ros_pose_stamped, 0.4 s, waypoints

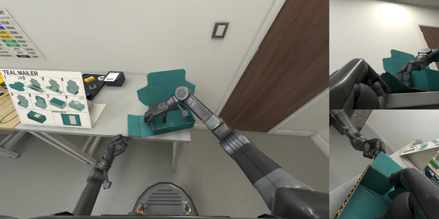R 445 52 878, -5 22 -98, -24 95 22, 80, tips 15 -1 126, 20 91 128, 4 97 125, -13 101 122, -28 101 104. L 357 192 853, 67 -74 -10, -31 -16 -94, 0, tips 21 -44 80, 17 -48 125, 7 -43 74, -10 -40 67, -22 -39 60. Base. Camera 89 1 1384, 67 1 -74, 1 -100 0
right_pose: {position: {x: 0.4449, y: 0.0524, z: 0.8782}, orientation: {x: 0.123, y: -0.986, z: -0.111, w: 0.011}}
right_gripper: {position: 0.0801}
right_thumb: {thumb_x: 0.0148, thumb_y: -0.0009, thumb_z: 0.1259}
right_index: {index_x: 0.0204, index_y: 0.0912, index_z: 0.1277}
right_middle: {middle_x: 0.0039, middle_y: 0.0972, middle_z: 0.1255}
right_ring: {ring_x: -0.0127, ring_y: 0.1010, ring_z: 0.1220}
right_little: {little_x: -0.0277, little_y: 0.1008, little_z: 0.1040}
left_pose: {position: {x: 0.3568, y: 0.1918, z: 0.8531}, orientation: {x: -0.383, y: 0.636, z: -0.657, w: 0.131}}
left_gripper: {position: 0.0000}
left_thumb: {thumb_x: 0.0208, thumb_y: -0.0438, thumb_z: 0.0803}
left_index: {index_x: 0.0172, index_y: -0.0479, index_z: 0.1245}
left_middle: {middle_x: 0.0066, middle_y: -0.0434, middle_z: 0.0742}
left_ring: {ring_x: -0.0101, ring_y: -0.0402, ring_z: 0.0665}
left_little: {little_x: -0.0223, little_y: -0.0388, little_z: 0.0599}
base: {forward: 0.0000, left: 0.0000, turn_left: 0.000}

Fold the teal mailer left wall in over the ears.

right_pose: {position: {x: 0.4436, y: 0.0543, z: 0.8718}, orientation: {x: 0.129, y: -0.985, z: -0.118, w: 0.016}}
right_gripper: {position: 0.0343}
right_thumb: {thumb_x: 0.0165, thumb_y: 0.0353, thumb_z: 0.1222}
right_index: {index_x: 0.0203, index_y: 0.0728, index_z: 0.1252}
right_middle: {middle_x: 0.0039, middle_y: 0.0808, middle_z: 0.1245}
right_ring: {ring_x: -0.0127, ring_y: 0.0923, ring_z: 0.1220}
right_little: {little_x: -0.0276, little_y: 0.1024, little_z: 0.1038}
left_pose: {position: {x: 0.3574, y: 0.1928, z: 0.8526}, orientation: {x: -0.383, y: 0.637, z: -0.656, w: 0.130}}
left_thumb: {thumb_x: 0.0207, thumb_y: -0.0446, thumb_z: 0.0804}
left_index: {index_x: 0.0167, index_y: -0.0478, index_z: 0.1244}
left_ring: {ring_x: -0.0101, ring_y: -0.0404, ring_z: 0.0672}
left_little: {little_x: -0.0225, little_y: -0.0382, little_z: 0.0604}
base: {forward: 0.0003, left: 0.0001, turn_left: 0.000}
